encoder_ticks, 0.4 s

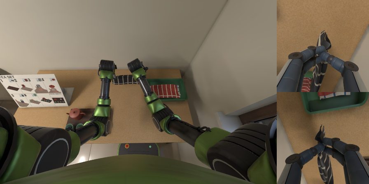R joints -29 25 85 -22 -70 -151, 637 30 947, 9 -1 -100, -100 1 -9, 0, tips 0 -5 140, 12 8 144, -12 7 144. L joints -3 15 100 -9 -70 -167, 631 212 946, 9 0 -100, 98 18 9, 0, tips 0 2 140, 12 -4 143, -12 -3 143. Torso joints 667. Base. Camera 100 3 1655, 48 1 -88, 2 -100 0
1724,2332,3010,1800,1255,333,0,0,-5,140,12,8,144,-12,7,144,2016,2217,3182,1942,1247,152,0,0,2,140,12,-4,143,-12,-3,143,667,0,0,2048

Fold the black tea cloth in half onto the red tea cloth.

1769,2317,3068,1807,1240,291,0,0,14,129,12,-10,135,-12,-9,136,1957,2241,3183,1908,1237,190,0,0,-15,129,12,12,135,-12,12,135,667,0,0,2048
